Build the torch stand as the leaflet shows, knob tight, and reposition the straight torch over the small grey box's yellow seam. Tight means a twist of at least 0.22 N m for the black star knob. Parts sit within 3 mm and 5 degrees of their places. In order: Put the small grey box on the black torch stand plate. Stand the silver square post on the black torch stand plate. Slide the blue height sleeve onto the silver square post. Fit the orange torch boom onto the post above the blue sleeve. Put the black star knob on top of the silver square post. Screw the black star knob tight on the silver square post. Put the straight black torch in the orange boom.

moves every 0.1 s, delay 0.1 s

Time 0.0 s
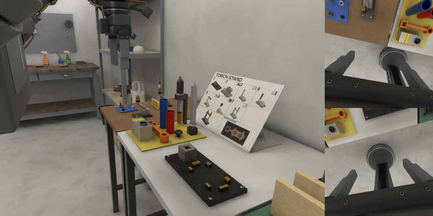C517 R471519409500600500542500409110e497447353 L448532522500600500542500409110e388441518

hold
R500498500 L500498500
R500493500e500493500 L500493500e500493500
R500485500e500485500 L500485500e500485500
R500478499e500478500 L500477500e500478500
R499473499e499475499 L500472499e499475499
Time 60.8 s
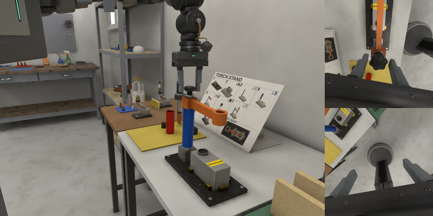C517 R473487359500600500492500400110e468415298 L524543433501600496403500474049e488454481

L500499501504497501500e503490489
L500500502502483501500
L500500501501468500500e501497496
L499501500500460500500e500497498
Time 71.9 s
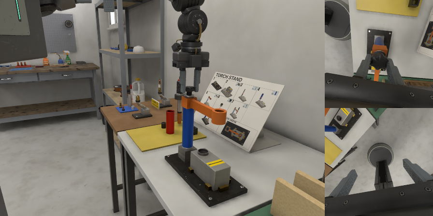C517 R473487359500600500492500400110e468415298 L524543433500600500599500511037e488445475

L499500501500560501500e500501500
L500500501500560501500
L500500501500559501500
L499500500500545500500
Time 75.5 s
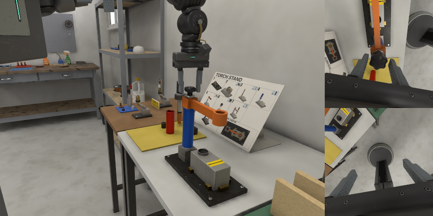C517 R473487359500600500492500400110e468415298 L524543434500600500407500464049e488452478

L500499500500442500500e500498499
L499500500500442500500e500499499
L500500500500456500500
L499500499500477500500
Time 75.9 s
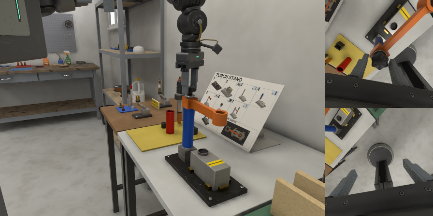C517 R473487359500600500492500400110e468415298 L524543434500600500456500410049e489451478

L500499500
L500500501500500500460
L500500500500501500460
L499500500500500500460
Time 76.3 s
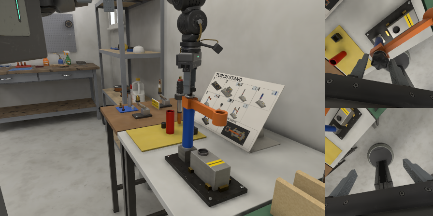C517 R473487359500600500492500400110e468415298 L524543434500600500461500408038e488452478

L499500500500500500462
hold
L500500500500514500500
L500500500500536500500e500492496
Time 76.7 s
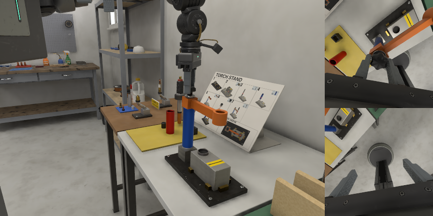C517 R473487359500600500492500400110e468415298 L524543434501600500456500410037e488452478

L500500500500552500500
L500500500500557500500
L500500500500558501500
L500500499500558501500e500489494
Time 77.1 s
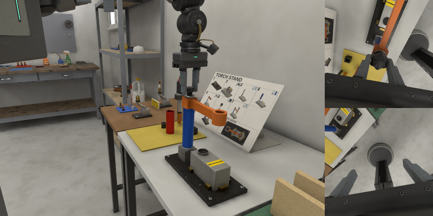C517 R473487359500600500492500400110e468415298 L524543434501600500411500455037e488449477

L499500499500559500500
L499500499500559500500e500495497
L499500500500557501500
L499500500500558501500e500500500
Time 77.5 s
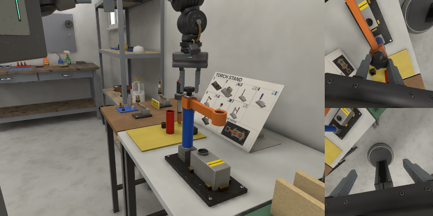C517 R473487359500600500492500400110e468415298 L524543434500600500410500543037e488445475

L499500500500558501500
L499500500500558501500e500500500
L499500500500559501500e500502501
L498500500500559501500
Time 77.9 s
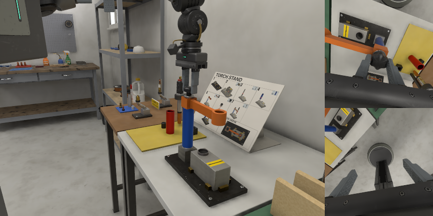C517 R473487359500600500492500400110e468415298 L524543433500600500469500595037e488445475

L499500501500558501500e500500500
L499500501500557501500
L499500501500558501500e500501501
L498500500500558501500e501502499
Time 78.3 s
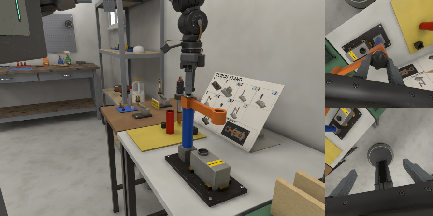C517 R473487359500600500492500400110e468415298 L524543433500600500547500588037e488445475

L499500501500558501500
L499500501500559501500e501501498
L499500501500558501500
L499500501500558500500e500502501
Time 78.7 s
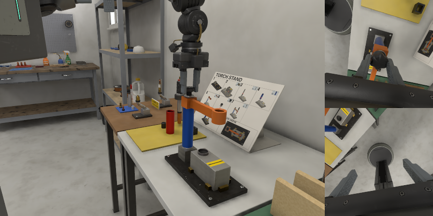C517 R473487359500600500492500400110e468415298 L524543433500600500596500527037e488445475

L499500501500558501500
L499500501500558501500
L499500500501559501500
L499500500501559500500
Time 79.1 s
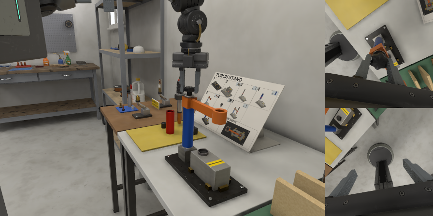C517 R473487359500600500492500400110e468415298 L524543434500600500586500450037e488443474

L500500500500545501500
L500500501500523501500
hold
hold
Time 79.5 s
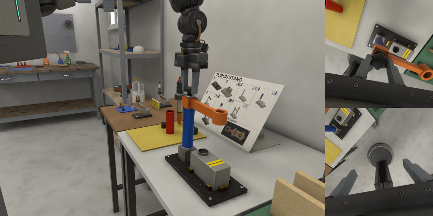C517 R473487359500600500492500400110e468415298 L524543433500600500559500419037e488441472

hold
L499500501500499500514
L500500501500499500512
hold
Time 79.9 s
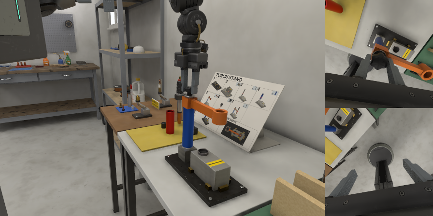C517 R473487359500600500492500400110e468415298 L524543434500600500560500420045e488441473

L500500500
L499500499501495501500
L499500499501476500500
L500500499500456500500
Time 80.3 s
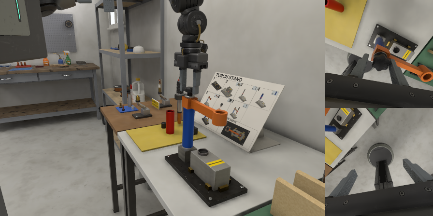C517 R473487359500600500492500400110e468415298 L524543434500600501569501428049e488442472

L500500500500445500500
L500500501500442500500
L500500500500441500500
L500500500500442500500
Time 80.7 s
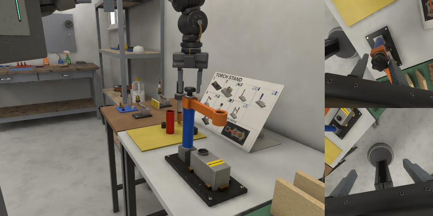C517 R473487359500600500492500400110e468415298 L524543434499600501599501488049e488445474

L500500499500443500500
L500500500501443499500e500507504
L499500500501442500500
L499500500500442500500
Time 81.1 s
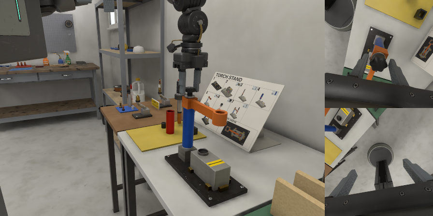C517 R473487359500600500492500400110e468415298 L524543434499600500571500570049e489450477

L500500500500441500500e500504502
L500500500500442500500e500499500
L500499500501442500500
L500500499500442500500e500500500
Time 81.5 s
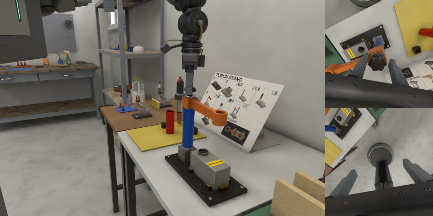C517 R473487359500600500492500400110e468415298 L524543434499600500498500600049e489452478

L500500500500443500500
L500499500500442500500e499499502
L499500500501442500500e500498499
L500500500501442500500
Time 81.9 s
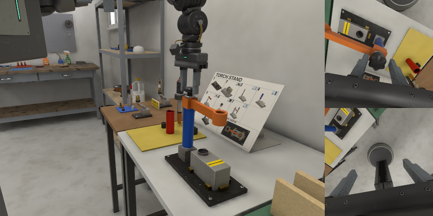C517 R473487359500600500492500400110e468415298 L524543434500600499427500568049e489452478

L500500499500442500500e500500500
L500500500500441500500e500500500
L500499500500442500500
L499500500500442500500e500499499
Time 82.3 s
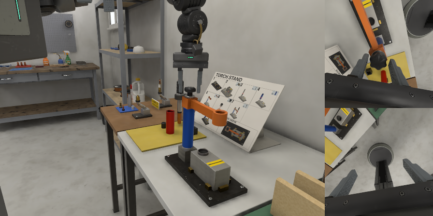C517 R473487359500600500492500400110e468415298 L524543434500600500400500494049e489452478

L500500500500442500500
L500499500500442500500e500498499
L499500500500442500500e500498499
L500499500501448500500
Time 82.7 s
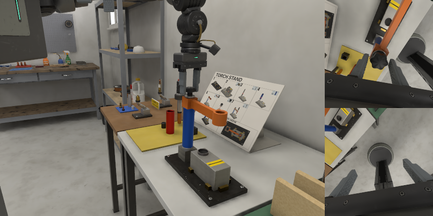C517 R473487359500600500492500400110e468415298 L524543434500600500435500424049e488452478

L500500500500467500500
L500500500
L500500500500498500500
L500500500500500500460
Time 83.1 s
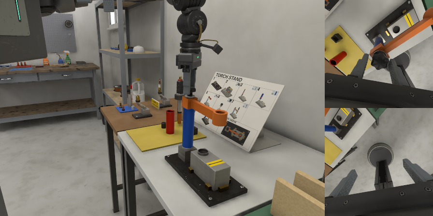C517 R473487359500600500492500400110e468415298 L524543434500600500460500408049e489453478

L500500500500500500460
L500500500500500500460
L500500499500500500463
L500500500500505500500
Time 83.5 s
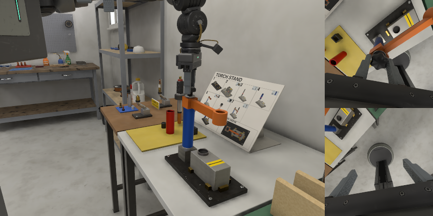C517 R473487359500600500492500400110e468415298 L524543434500600500460500408037e489453478

L499500500500525500500
L499500500500545500500e499490498
L500500500500556500500
L500500500500557501500
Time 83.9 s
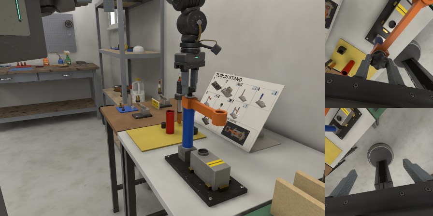C517 R473487359500600500492500400110e468415298 L524543434501600500420501440037e488450477

L500500499500558501500e500491495
L499500499500559501500
L499500499500558501500e499488495
L499500500500558501500e499494498
